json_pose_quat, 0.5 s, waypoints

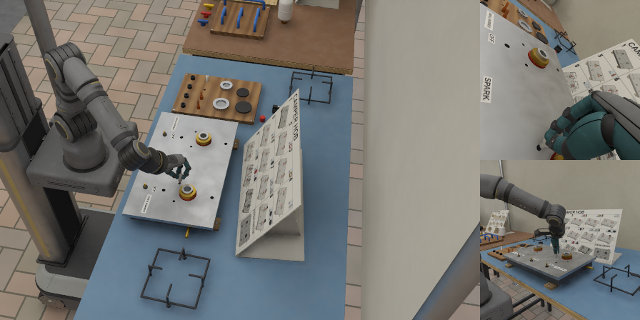R 409 -118 77, 7 5 -100, 70 70 9, 0, tips 15 37 102, 19 40 104, 4 51 107. Base. Camera 713 -1008 1229, -9 65 -76, 98 17 3
{"arm": {"position": [0.409, -0.118, 0.077], "rotation": [0.024, 0.382, 0.923, 0.038], "gripper": 0.000, "thumb": [0.015, 0.037, 0.102], "index": [0.019, 0.040, 0.104], "middle": [0.004, 0.051, 0.107]}, "base": [0.000, 0.000, 0.000]}

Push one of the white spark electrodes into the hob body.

{"arm": {"position": [0.405, -0.122, 0.077], "rotation": [0.095, 0.376, 0.909, 0.151], "thumb": [0.014, 0.040, 0.101], "middle": [0.005, 0.042, 0.103]}}
